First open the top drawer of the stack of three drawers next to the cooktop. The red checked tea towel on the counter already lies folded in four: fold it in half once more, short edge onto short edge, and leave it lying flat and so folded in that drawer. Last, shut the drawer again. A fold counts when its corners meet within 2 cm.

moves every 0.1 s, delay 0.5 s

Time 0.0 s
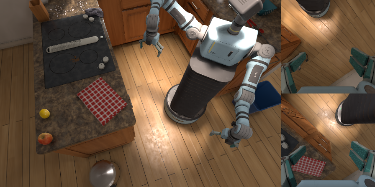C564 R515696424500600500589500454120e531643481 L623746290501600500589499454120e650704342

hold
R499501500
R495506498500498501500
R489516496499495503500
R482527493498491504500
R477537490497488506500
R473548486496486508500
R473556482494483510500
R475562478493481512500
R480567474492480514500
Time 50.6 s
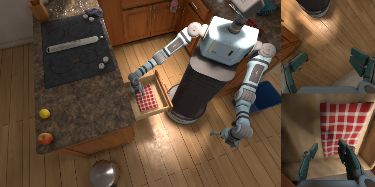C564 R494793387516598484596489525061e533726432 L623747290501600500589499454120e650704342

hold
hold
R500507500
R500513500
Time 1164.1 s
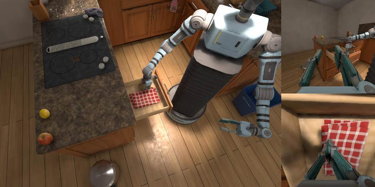C564 R514800411505600492530491405000e549723457 L626732309403500523523500597039e688713353

R478490494497501504500
R478494494497501504500
R479499494498500503500
R479503493498500503500
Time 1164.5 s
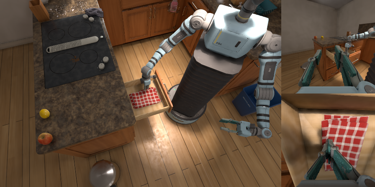C564 R510797409503599490530490405000e547722457 L626732309403500523523500597039e688713353

R480505493
R481507495499501503500
R481507495499501503500
R482506495499500503500
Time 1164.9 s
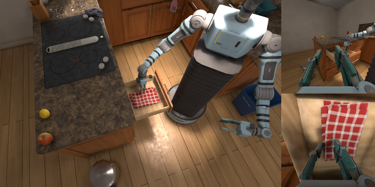C564 R499794407498599485530487406034e542718454 L626732309403500523523500597039e688713353

R490504497
R496502499
hold
hold
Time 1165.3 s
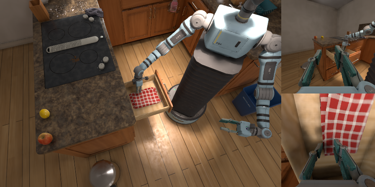C564 R492796404496599484530486406034e540716447 L626732309403500523523500597039e688713353

R501500500
R501499500e501505506 L500499500e502504502
R500499500e501511510 Le504510503
Re500515513 Le506516504
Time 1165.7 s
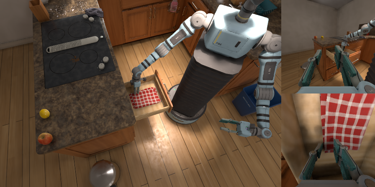C564 R488798403494598483530485406034e537713440 L626732309403500523523500597039e688713353

Re500518514 Le507519504
Re499518513 Le507519504
R500500500e498515511 Le506517503
Re498511508 L500500500e504513502
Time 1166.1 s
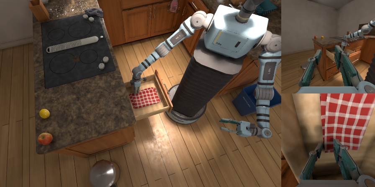C564 R488797403493598483530486406034e538714441 L626732309403500523523500597039e689713353

R500500500 Le502508501
L501499500500500501500
hold
hold
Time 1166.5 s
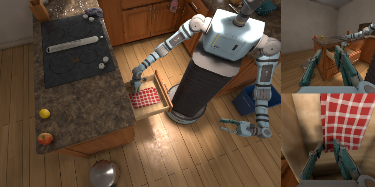C564 R488798403493598483530486406034e538721447 L626732309403501523523500597039e691721355

hold
R500504500
R500509500500500501500
R499511500
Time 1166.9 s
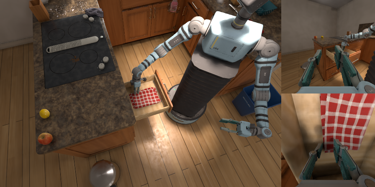C564 R488798403493598483530486406034e537724449 L626732309403500523523500597039e693724355

R499511500
R499511500499500501500
R500510500
R500509500
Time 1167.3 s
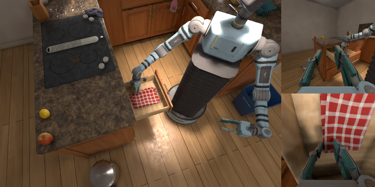C564 R488799403494598483530486406034e537724448 L626732309403500523523500597039e693724355

R500509500
R500506501
hold
hold
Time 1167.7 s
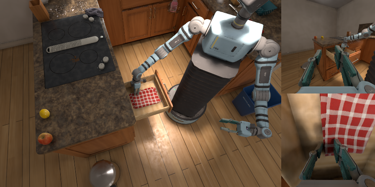C564 R488804403493598482530485406034e538724445 L626732309403500523523500597039e693724355

R500500500
hold
hold
hold
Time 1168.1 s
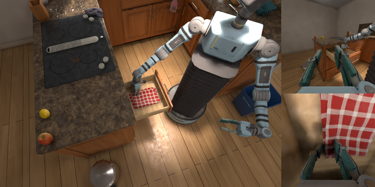C564 R488807403492598482530485406034e538724443 L626732309403500523523500597039e693724355

R500500500500500500466
hold
hold
hold
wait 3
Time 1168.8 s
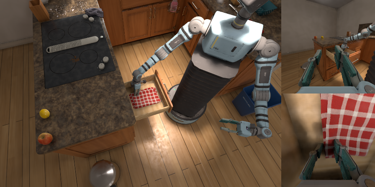C564 R488807403492598482530485406028e538724443 L626732309403500523523500597039e693724355

hold
R500499501
R500497501
R499496501
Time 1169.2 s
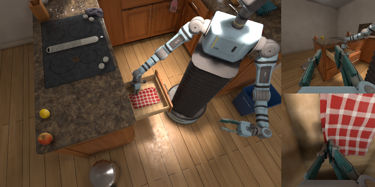C564 R488806403492598482530485406003e538724443 L626732309403500523523500597039e693724355

R499496501
R499497501
hold
hold
hold
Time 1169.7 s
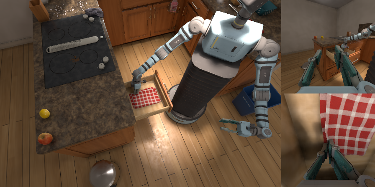C564 R488806403492598482530485406002e538724444 L626732309403500523523500597039e693724355

L500500500
hold
R500497500
R500494499
R499493499
R498494499
R497495499
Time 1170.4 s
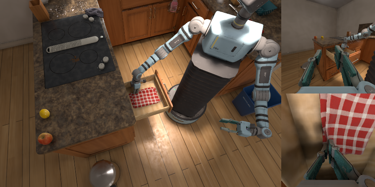C564 R488805403492598482530485406002e538724444 L626732309403500523523500597039e693724355

R496497499
R495498499
R495498499
R496498499
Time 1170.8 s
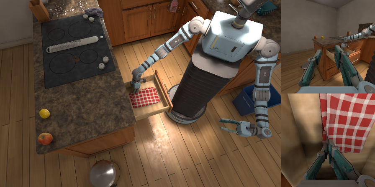C564 R487802403492598482530485406002e537724445 L626732309403500523523500597039e692724355

hold
hold
hold
hold
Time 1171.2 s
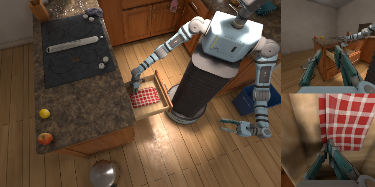C564 R485801402492598482530485406002e536723444 L626732309403500523523500597039e692724355

hold
R500503500
R499505501
R499506501
R499506501
R499505501
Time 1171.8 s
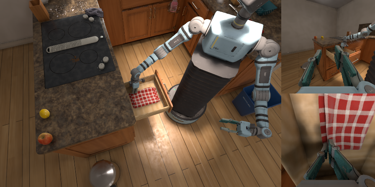C564 R485801402492598482530485406002e536722443 L626732309403500523523500597039e692724355

R499504501
hold
R500501500
hold
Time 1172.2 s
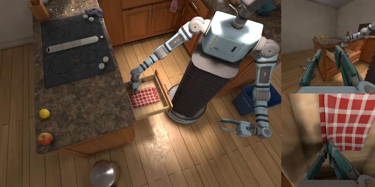C564 R484803403492598482530485406002e536722442 L626732309403500523523500597039e692724355

hold
R500499501500500501516
R499499502
R499499503
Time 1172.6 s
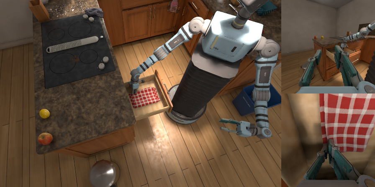C564 R484804403492598482530485406002e535721440 L626732309403500523523500597039e692724355

R500498502
R501496501
R501495501
R501492502
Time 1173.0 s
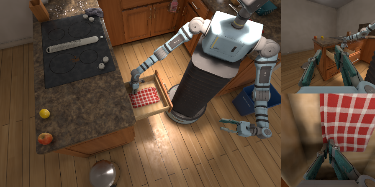C564 R484804403491598482530486406009e536722440 L626732309403500523523500597039e692724355

R502490501
R502489501
R502489501
R502493501500500499500
